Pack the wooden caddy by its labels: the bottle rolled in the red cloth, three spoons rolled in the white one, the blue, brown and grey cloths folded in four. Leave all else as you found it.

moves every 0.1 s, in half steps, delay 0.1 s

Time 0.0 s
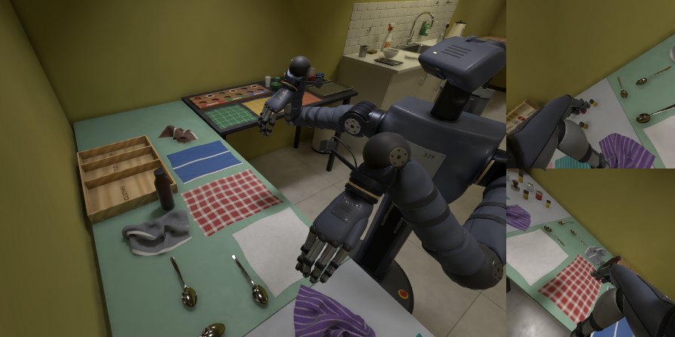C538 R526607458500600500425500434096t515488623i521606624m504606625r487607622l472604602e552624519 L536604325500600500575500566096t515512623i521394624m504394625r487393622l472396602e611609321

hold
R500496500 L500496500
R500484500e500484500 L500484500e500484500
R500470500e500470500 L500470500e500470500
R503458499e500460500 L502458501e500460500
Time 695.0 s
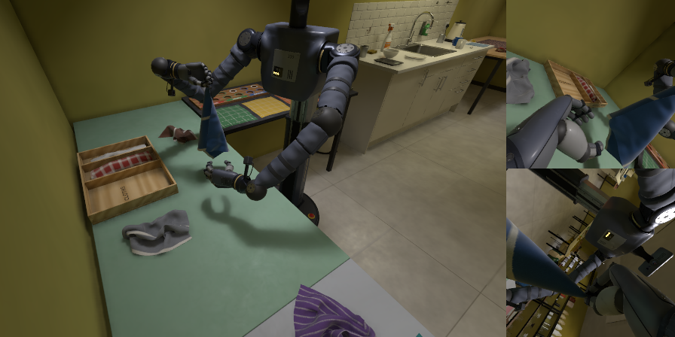C538 R460578484559510420580500560000t513544624i520551626m504548625r488547622l472549610e441616560 L469642447481516597598500519044t515483625i521423625m504424625r488423622l473421609e557586427

R511500508500484500500e493494492 L495498504502512501500
R511498506500486500500 L495498504503512499500
R509500505500486500500 L495498506503512499500
R509500505500488500500 L497498505502510501500
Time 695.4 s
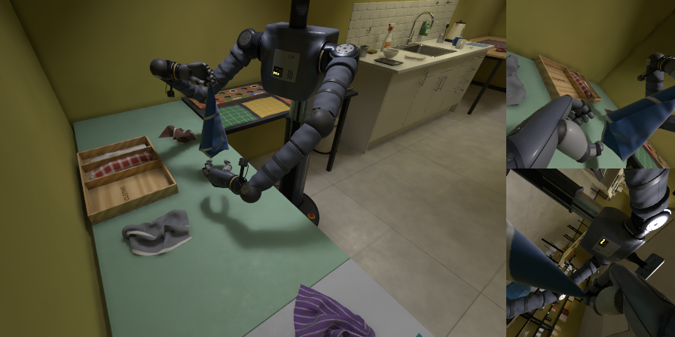C538 R463578486568510427573500568000t513544624i520551626m504548625r488547622l472549610e440615558 L469641448490514599600499510044t515483625i521423625m504424625r488423622l473421609e552589431

R506498505500492500500 L499498502500508500500e492512511
R505500503500494500500 L499500502
L499500502502502501500
R502500501
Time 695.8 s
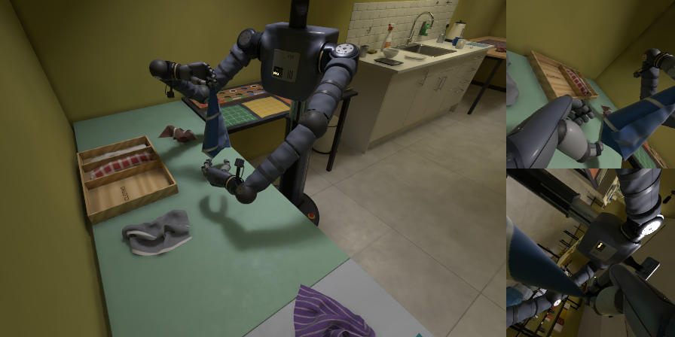C538 R464578487572510432569500573000t513544624i520551626m504548625r488547622l472549610e440615556 L468641449495513599600500505044t515483625i521423625m504424625r488423622l473421609e550591433

L500498500500500500500
hold
hold
hold
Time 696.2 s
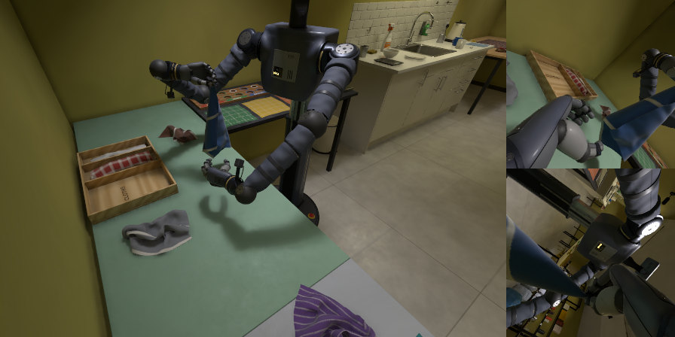C538 R464578487572510432569500573000t513544624i520551626m504548625r488547622l472549610e440615557 L468641449495513599600500505044t515483625i521423625m504424625r488423622l473421609e550591433

hold
hold
hold
hold
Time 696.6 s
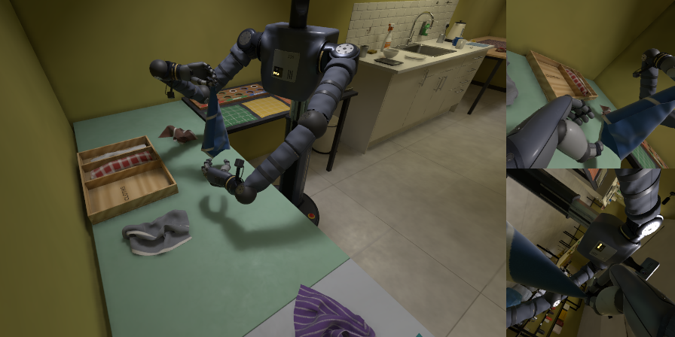C538 R464578487572510432569500573000t513544624i520551626m504548625r488547622l472549610e440615557 L468641449495513599600500505044t515483625i521423625m504424625r488423622l473421609e550591433

hold
hold
hold
hold
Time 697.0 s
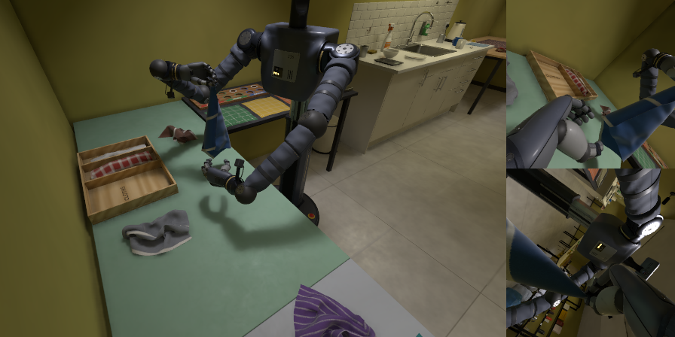C538 R464578487572510432569500573000t513544624i520551626m504548625r488547622l472549610e440615557 L468641449495513599600500505044t515483625i521423625m504424625r488423622l473421609e550591433

hold
hold
hold
hold
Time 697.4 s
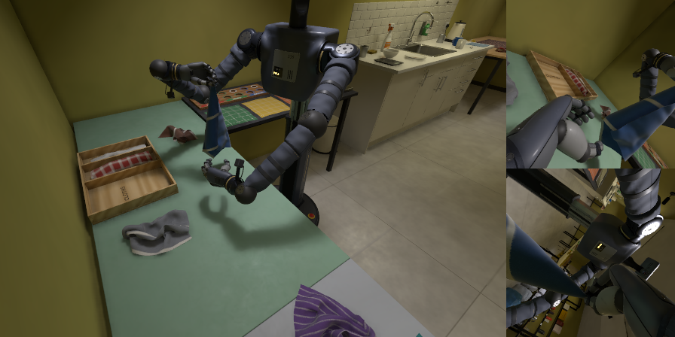C538 R464578487572510432569500573000t513544624i520551626m504548625r488547622l472549610e440615557 L468641449495513599600500505044t515483625i521423625m504424625r488423622l473421609e550591433

hold
hold
hold
hold
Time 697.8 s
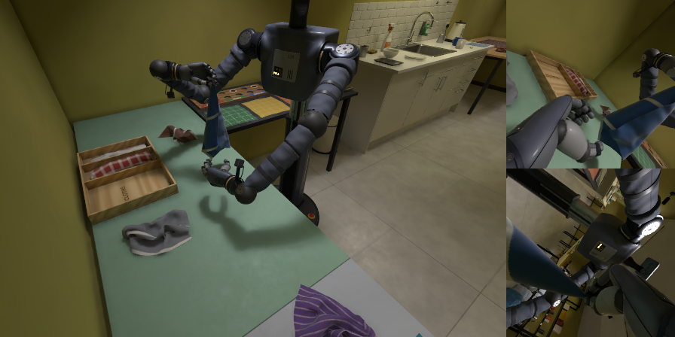C538 R464578487572510432569500573000t513544624i520551626m504548625r488547622l472549610e440615557 L468641449495513599600500505044t515483625i521423625m504424625r488423622l473421609e550591433

hold
hold
hold
hold
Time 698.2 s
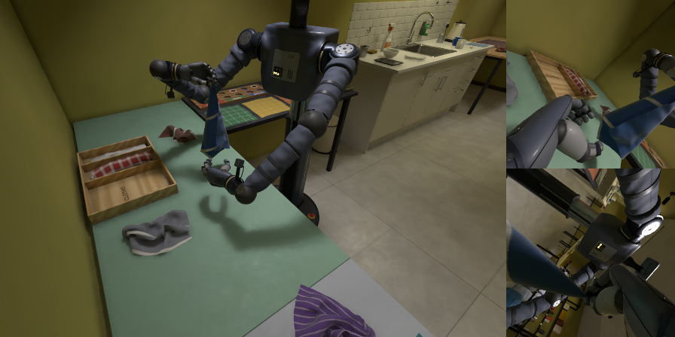C538 R464578487572510432569500573000t513544624i520551626m504548625r488547622l472549610e440615557 L468641449495513599600500505044t515483625i521423625m504424625r488423622l473421609e550591433

hold
hold
hold
hold
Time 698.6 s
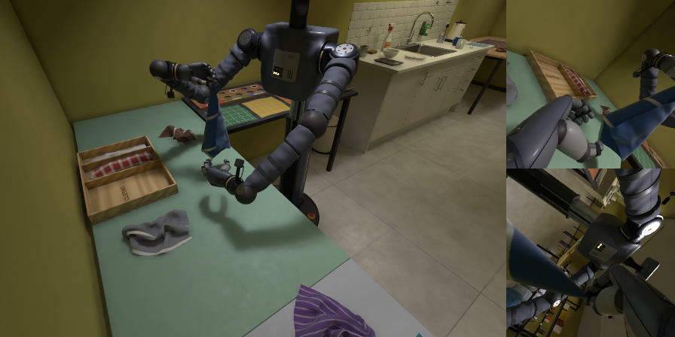C538 R464578487572510432569500573000t513544624i520551626m504548625r488547622l472549610e440615557 L468641449495513599600500505044t515483625i521423625m504424625r488423622l473421609e550591433

hold
hold
hold
hold
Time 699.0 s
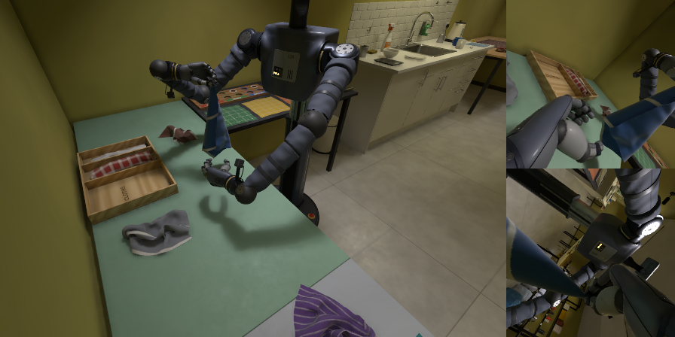C538 R464578487572510432569500573000t513544624i520551626m504548625r488547622l472549610e440615557 L468641449495513599600500505044t515483625i521423625m504424625r488423622l473421609e550591433

hold
hold
hold
hold
hold
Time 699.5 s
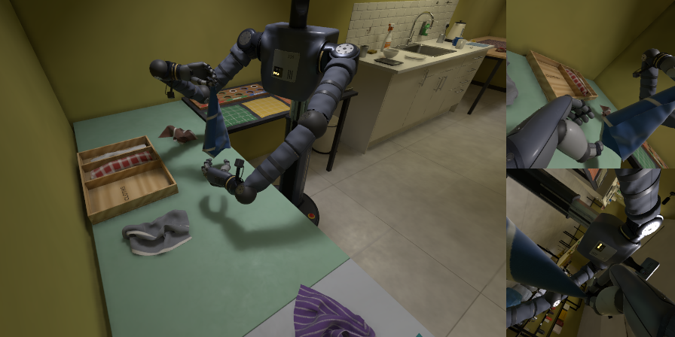C538 R464578487572510432569500573000t513544624i520551626m504548625r488547622l472549610e440615557 L468641449495513599600500505044t515483625i521423625m504424625r488423622l473421609e550591433

hold
hold
hold
hold
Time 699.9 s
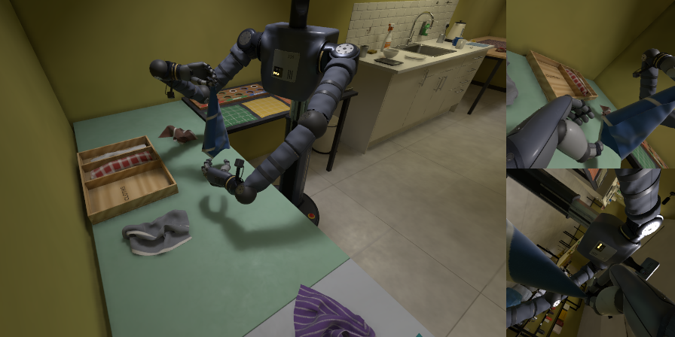C538 R464578487572510432569500573000t513544624i520551626m504548625r488547622l472549610e440615557 L468641449495513599600500505044t515483625i521423625m504424625r488423622l473421609e550591433

hold
hold
hold
hold
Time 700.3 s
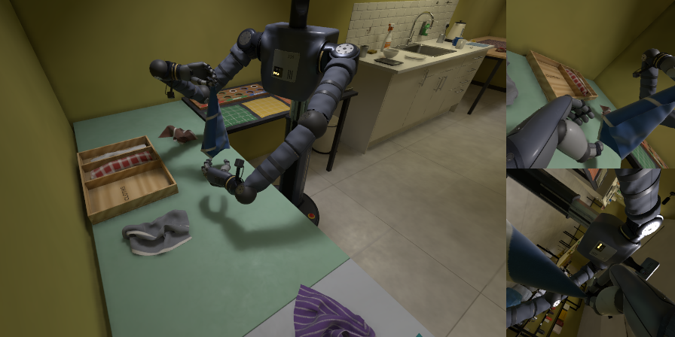C538 R464578487572510432569500573000t513544624i520551626m504548625r488547622l472549610e440615557 L468641449495513599600500505044t515483625i521423625m504424625r488423622l473421609e550591433

hold
hold
hold
hold
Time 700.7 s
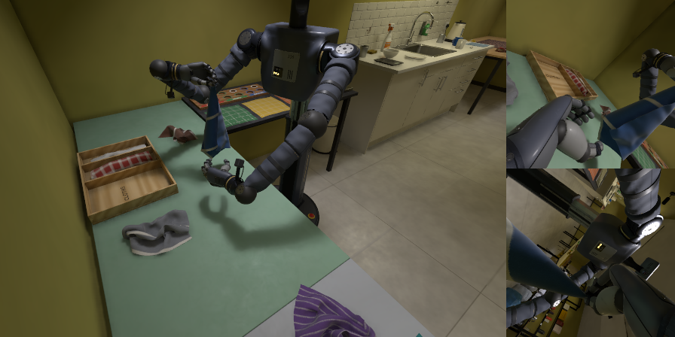C538 R464578487572510432569500573000t513544624i520551626m504548625r488547622l472549610e440615557 L468641449495513599600500505044t515483625i521423625m504424625r488423622l473421609e550591433

hold
hold
hold
hold
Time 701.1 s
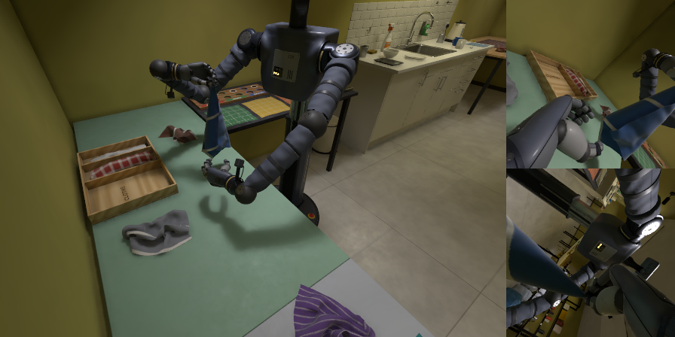C538 R464578487572510432569500573000t513544624i520551626m504548625r488547622l472549610e440615557 L468641449495513599600500505044t515483625i521423625m504424625r488423622l473421609e550591433

hold
hold
hold
hold
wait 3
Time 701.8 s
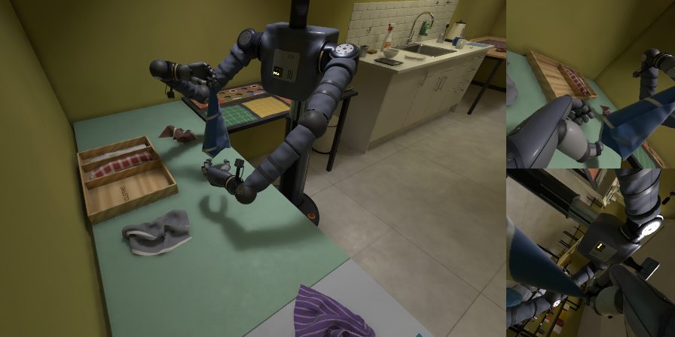C538 R464578487572510432569500573000t513544624i520551626m504548625r488547622l472549610e440615557 L468641449495513599600500505044t515483625i521423625m504424625r488423622l473421609e550591433

hold
hold
hold
hold
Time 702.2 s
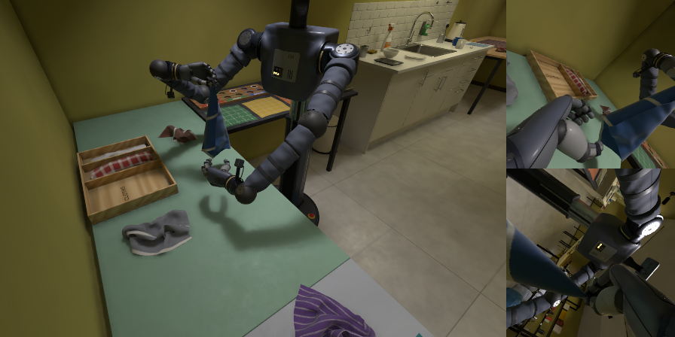C538 R464578487572510432569500573000t513544624i520551626m504548625r488547622l472549610e440615557 L468641449495513599600500505044t515483625i521423625m504424625r488423622l473421609e550591433

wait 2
L497500505
L494500511500502500500
L493500517502504501500
L492500520
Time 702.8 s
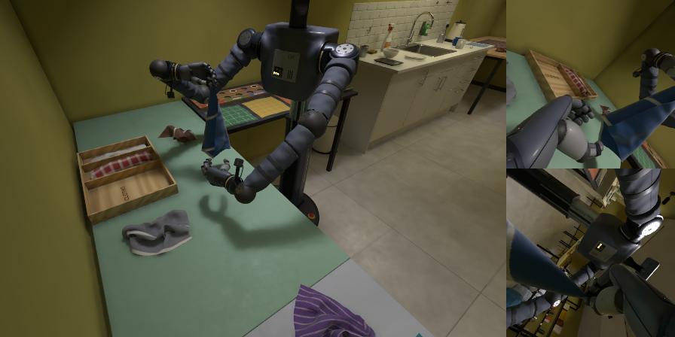C538 R464578487572510432569500573000t513544624i520551626m504548625r488547622l472549610e440615557 L468641450496513599600500504044t515483625i521423625m504424625r488423622l473421609e549592434

L488500523502504501500
L489500521
L491500522502504501500
L491498522
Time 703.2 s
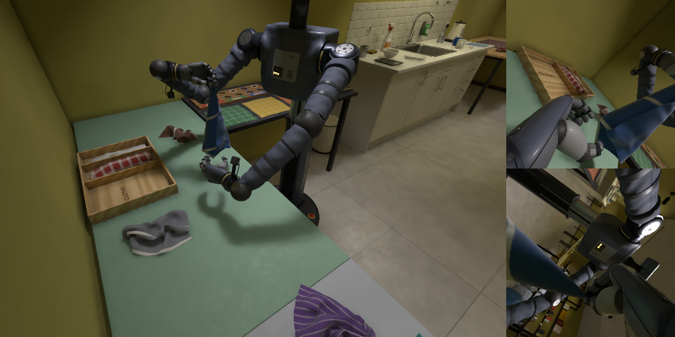C538 R464578487572510432569500573000t513544624i520551626m504548625r488547622l472549610e440615557 L465641455499512599600500501044t515483625i521423625m504424625r488423622l473421609e547592435

L489500521501504498500
L492500516
L495500513502502501500
L495500509
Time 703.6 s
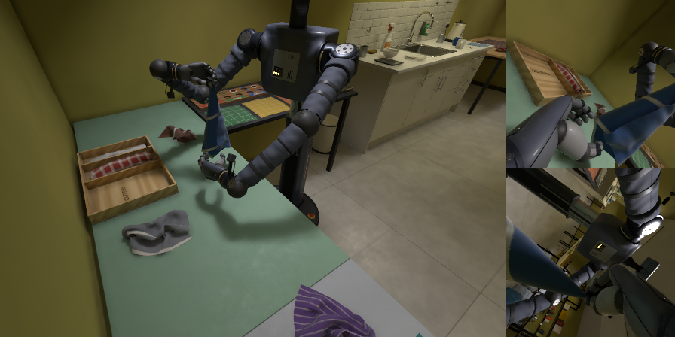C538 R464578487572510432569500573000t513544624i520551626m504548625r488547622l472549610e440615557 L463641459501511599600500499044t515483625i521423625m504424625r488423622l473421609e545593437

hold
hold
hold
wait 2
L500498504500502500500t500496500i500504501m500504501r500504500l500504500
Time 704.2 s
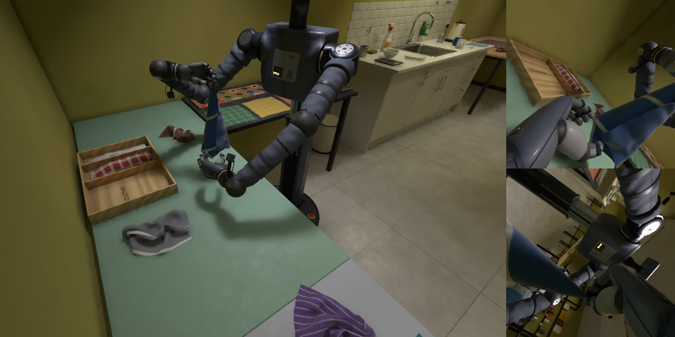C538 R464578487572510432569500573000t513544624i520551626m504548625r488547622l472549610e440615557 L463641460502510599600500498044t515483625i521423625m504424625r488423622l473421609e545593437

L500498509501504498500t500494499i500502500m500501500
L499498511501506498500t500497500i500502500m500502500l500501500
L500498513500508500500t500495499i500503499m500502499l500501500
L500496518502510501500t501488498i500507499m500504499
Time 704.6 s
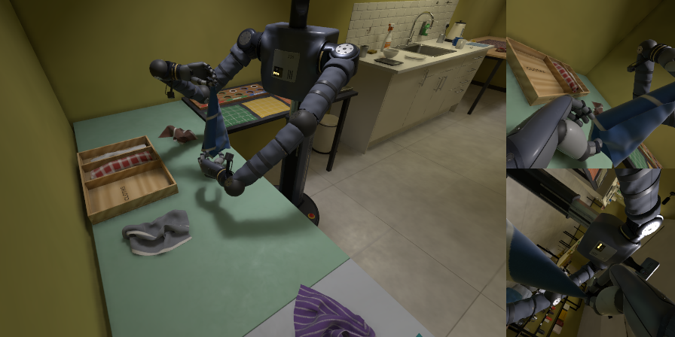C538 R464578487572510432569500573000t513544624i520551626m504548625r488547622l472549610e440615557 L463640462506510599600500494037t515478624i521427625m504426625r488427622l473424610e543593439

L500496518503508499500t500498500i500501500m500501500
L499498515503508499500t500504501
L501496516
L503498515500506500500
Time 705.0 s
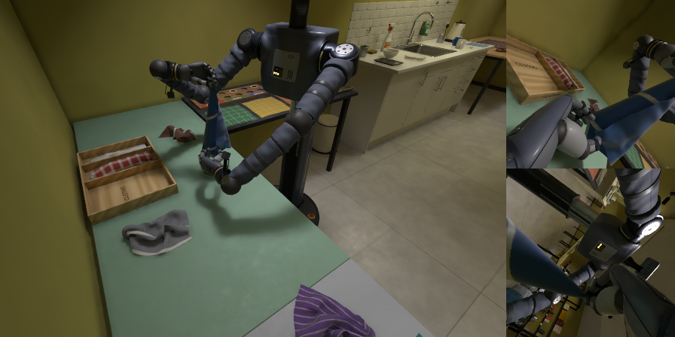C538 R464578487572510432569500573000t513544624i520551626m504548625r488547622l472549610e440615557 L463640466512508599599500488034t515477624i521428625m504427625r488427622l473425610e541594441

L502496513502506501500t500502500
L502498514503504499500
L502498513
L503498508500502500500
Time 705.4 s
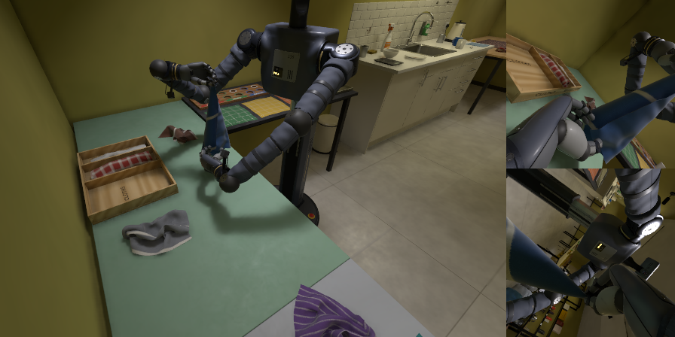C538 R464578487572510432569500573000t513544624i520551626m504548625r488547622l472549610e440615557 L464639469515507599599499485036t515479624i521428625m504427625r488427622l473425609e540593441

L502498505
L503500504500502500500
hold
L500500500
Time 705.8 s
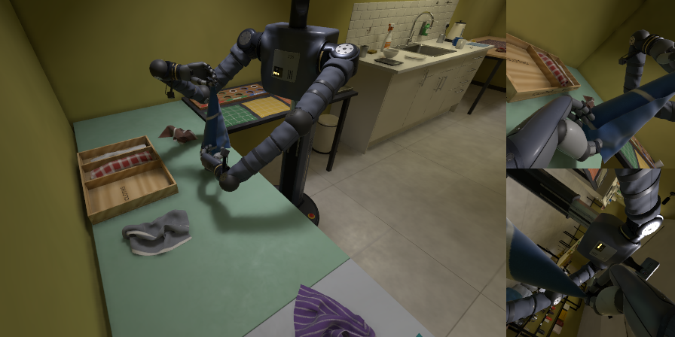C538 R464578487572510432569500573000t513544624i520551626m504548625r488547622l472549610e440615557 L464639470516507598599500484036t515479624i521428625m504427625r488427622l473425609e540593441

hold
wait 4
L501500503t500495500i500504500m500504500r500505500l500504500
L503500504
L504500502t500495500i500504500m500504500r500505500l500504500
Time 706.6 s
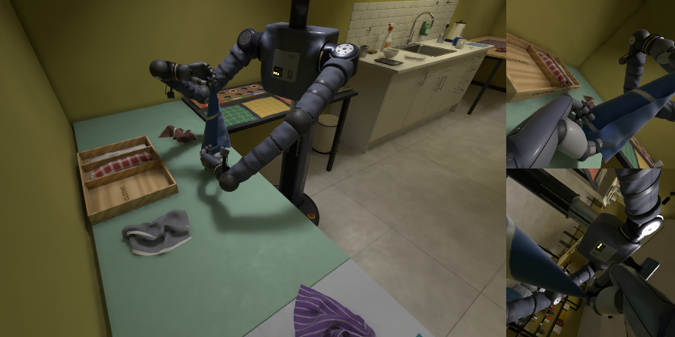C538 R464578487572510432569500573000t513544624i520551626m504548625r488547622l472549610e440615557 L464639470516507598599500484030t515475624i521431625m504430625r488430622l472428610e540593440

L504500502t500496500i500504500m500504500r500505500l500505500
Lt500496500i500504500m500504500r500505500l500505500
Lt500496500i500504500m500504500r500505500l500505500
Lt500496500i500504500m500504500r500505500l500506500
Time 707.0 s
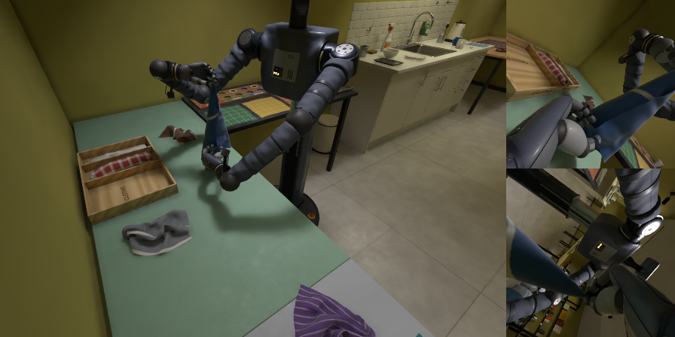C538 R464578487572510432569500573000t513544624i520551626m504548625r488547622l472549610e440615557 L465639470516507598599500484021t515471624i521435625m504435625r488436622l472433610e541593440

Lt500496500i500504500m500504500r500505500l500506500
Lt500496500i500504500m500504500r500505500l500506500
Lt500496500i500504500m500505500r500506500l500506500
Lt500496500i500504500m500505500r500506500l500506500
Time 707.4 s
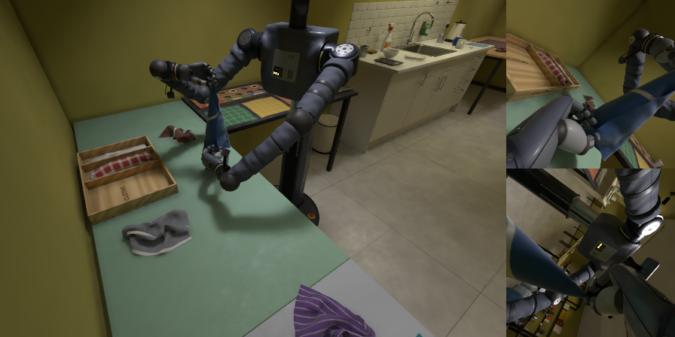C538 R464578487572510432569500573000t513544624i520551626m504548625r488547622l472549610e440615557 L465639470516507598599500484012t515466624i521440625m504439625r488442622l472440610e541593440

Lt500496500i500505500m500505500r500506500l500506500
Lt499496500i500505500m500505500r500506500l501506500
Lt499495500i500505500m500505500r500506500l501506499
Lt500495500i500505500m500505500
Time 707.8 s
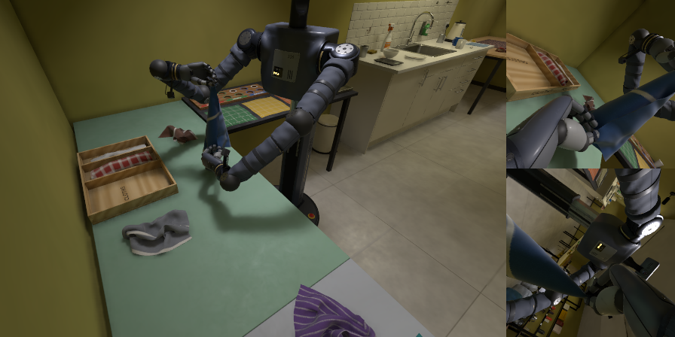C538 R464578487572510432569500573000t513544624i520551626m504548625r488547622l472549610e440615557 L465639470516507598599500484001t515462624i521445625m504446625r488449622l472448610e541593440

Lt500495500i500505500m500505500
Lt500494500i500506499m500505500l500501500
Lm500504500
Lt501494498m500502499
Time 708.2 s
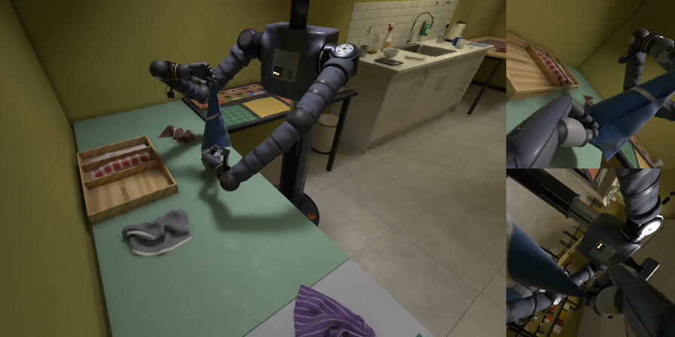C538 R464578487572510432569500573000t513544624i520551626m504548625r488547622l472549610e440615557 L465639470516507598599500484000t515459626i521449626m504451626r488453622l473451609e541593440

Lt502483494i499511496m501506497
Lt503474490i498515494m501508496
Lt503472489i498516493
hold
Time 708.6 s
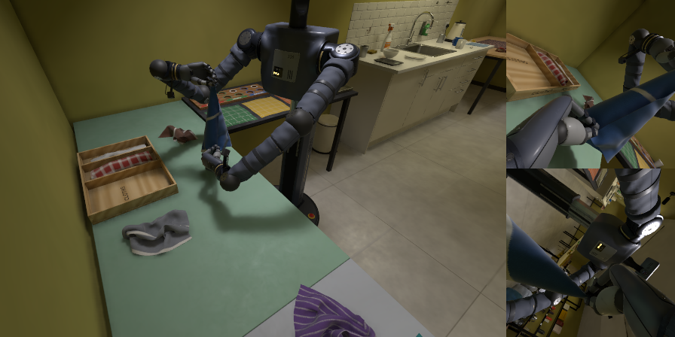C538 R464578487572510432569500573000t513544624i520551626m504548625r488547622l472549610e440615557 L465639470516507598599500484000t514456625i521450625m504452626r488453622l473451609e541593440

Lt504474489
hold
Li502517493
hold
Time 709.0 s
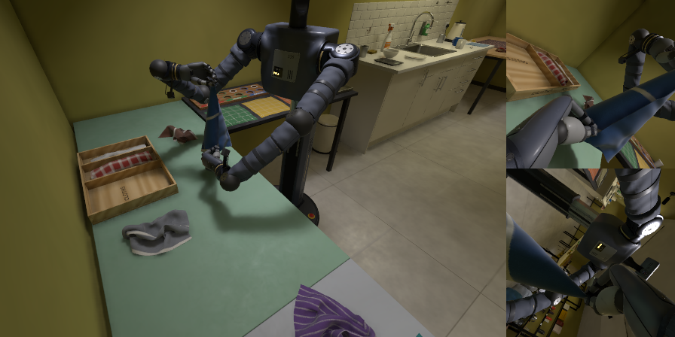C538 R464578487572510432569500573000t513544624i520551626m504548625r488547622l472549610e440615557 L465639470516507598599500484000t513456625i518449626m504452626r488453622l473451609e541593440

R499500502502504501500 L501498498
R497500505502510501500 L502496496496498500500
R495502509504516502500 L502494492491496500500
R493504510505522503500 L503494490488496501500
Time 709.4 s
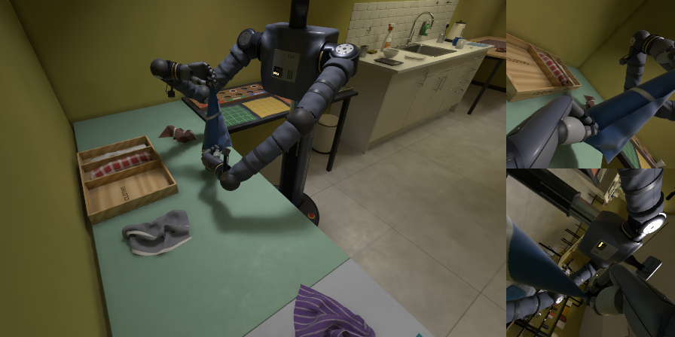C538 R463578488566513426575499566000t513544624i520551626m504548625r488547622l472549610e440615560 L465639469514511598599499486000t513455625i520449626m504452626r488453622l473451609e542591438

R490504511505524503500 L504492488486496502500
R490504511505524503500 L502492488486496502500e521476477
R492504511505526503500 L502492488487496500500e520480479
R493504510505526503500 L503490490487496500500
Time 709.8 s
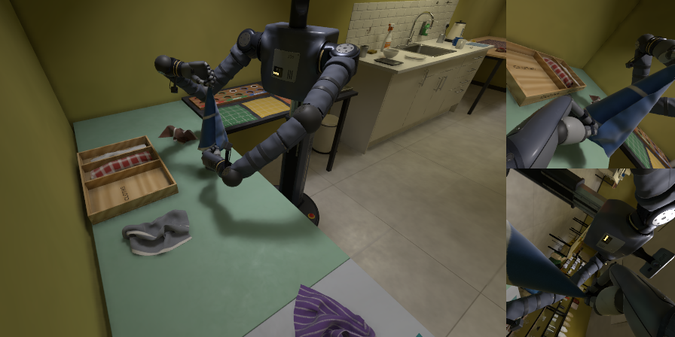C538 R460579489552517416585499552000t513544624i520551626m504548625r488547622l472549610e441617570 L465638467512521597599498489000t513455625i520449626m504452626r488453622l473451609e546586433

R493504510505526503500 L503490490486496502500
R493504510505526503500 L503492490486496502500t502501499i501501499m500497499r500497500l500496500
R491504509505526503500 L503492490487494500500
R491504509505524503500 L504492488487494500500i501501499
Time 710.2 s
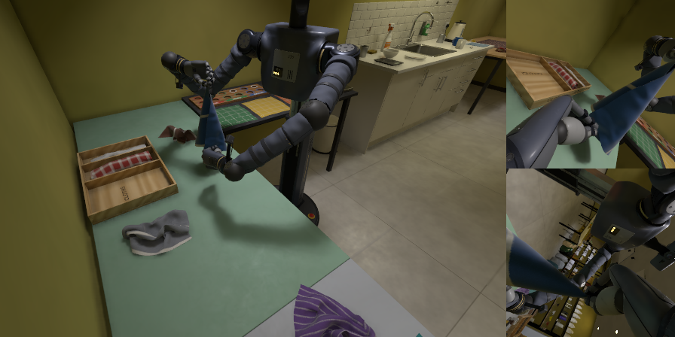C538 R458581491533521408594499534000t513544624i520551626m504548625r488547622l472549610e443618579 L465636465508531595600498492000t514457625i521448626m504450625r488451622l473449609e550580428

R494504508505524503500 L503492490487496500500t503483493i499510496m501504498
R494504508507524499500e506498539 L500492491486496502500t503476489i498514494m501506497
R492504507510524498500 L502492492486496502500t503477490
R492504507511524497500 L503492490487496500500
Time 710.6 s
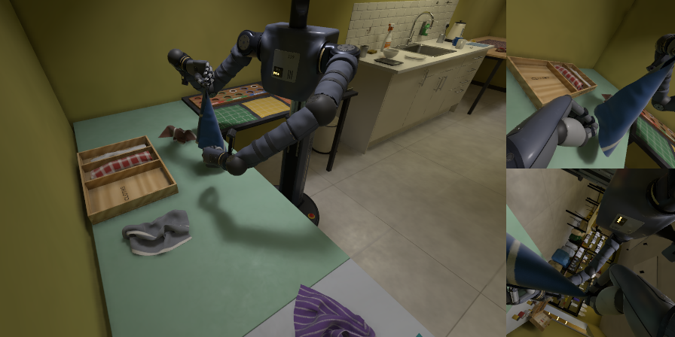C538 R455582493514528405599498514000t513545624i520551626m504548625r488547622l472549610e444617587 L466635462504542591600497497000t513455623i519448626m504450625r488450622l473447609e553574425

R494504508512522495500 L501490489488496501500
R495504506512522495500 L502492492488496501500t504480492i501514495
R493504505512524495500 L502492492488496501500t504481492i501513495
R493504505511524497500 L502492492488496501500t504484493i500512495m500505498
